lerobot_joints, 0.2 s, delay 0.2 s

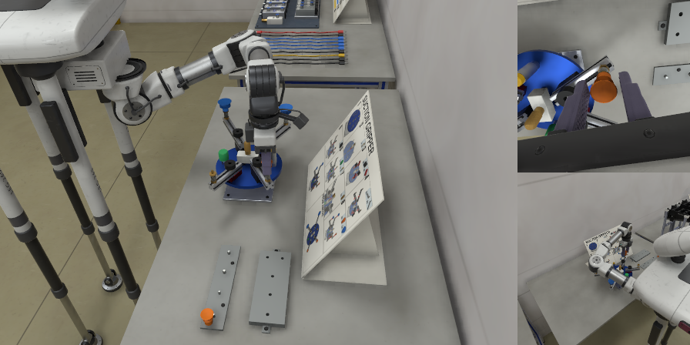R joints -22 105 75 104 71 101 93, 630 -250 180, 0 0 -100, 1 -100 0, 36. Torso joints 592. Base. Camera 661 -1060 820, -5 77 -63, 100 2 -5
{"j1.pos": -22.1, "j2.pos": 105.3, "j3.pos": 74.6, "j4.pos": 104.4, "j5.pos": 71.1, "j6.pos": 100.6, "j7.pos": 93.1, "grip.pos": 33, "t1.pos": 591.8, "forward.pos": 0.0, "left.pos": 0.0, "turn_left.pos": 0.0}

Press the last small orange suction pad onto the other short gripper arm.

{"j1.pos": -22.0, "j2.pos": 106.1, "j3.pos": 73.7, "j4.pos": 103.6, "j5.pos": 70.2, "j6.pos": 101.4, "j7.pos": 93.3, "grip.pos": 38, "t1.pos": 591.9, "forward.pos": 0.0, "left.pos": 0.1, "turn_left.pos": 0.0}
